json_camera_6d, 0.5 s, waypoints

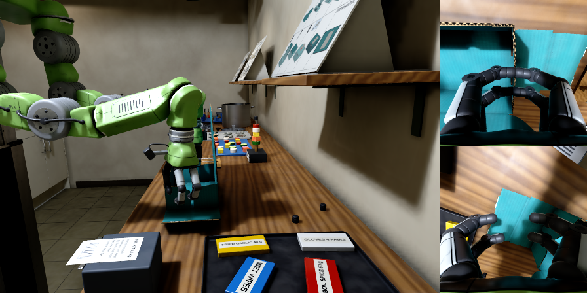R -101 131 737, -5 97 22, -45 -22 86, 47, tips 18 -32 131, 18 31 130, -18 32 130, -18 -23 128. L -96 77 1074, 0 98 21, -5 -21 98, 0, tips 18 7 128, 18 -3 128, -18 -6 127, -18 5 127. Base. Camera 361, -3 -98 -21
{"right": {"position": [-0.101, 0.131, 0.737], "rotation": [-0.890, 0.056, -0.453, -0.454, -0.216, 0.865], "gripper": 0.047, "thumb": [0.018, -0.032, 0.131], "index": [0.018, 0.031, 0.130], "middle": [-0.018, 0.032, 0.130], "ring": [-0.018, -0.023, 0.128]}, "left": {"position": [-0.096, 0.077, 1.074], "rotation": [-0.999, 0.012, -0.049, -0.050, -0.207, 0.977], "gripper": 0.000, "thumb": [0.018, 0.007, 0.128], "index": [0.018, -0.003, 0.128], "middle": [-0.018, -0.006, 0.127], "ring": [-0.018, 0.005, 0.127]}, "base": [0.000, 0.000, 0.000]}

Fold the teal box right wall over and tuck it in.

{"right": {"position": [-0.073, 0.164, 0.722], "rotation": [-0.998, 0.041, -0.052, -0.066, -0.642, 0.763], "gripper": 0.048, "thumb": [0.018, -0.032, 0.131], "index": [0.018, 0.031, 0.130], "middle": [-0.018, 0.031, 0.130], "ring": [-0.018, -0.031, 0.130]}, "left": {"position": [-0.099, 0.095, 1.077], "rotation": [-0.998, -0.016, -0.056, -0.051, -0.210, 0.976], "gripper": 0.000, "thumb": [0.018, -0.004, 0.121], "index": [0.018, 0.016, 0.115], "middle": [-0.018, 0.015, 0.115], "ring": [-0.018, -0.016, 0.116]}, "base": [0.000, 0.000, 0.000]}
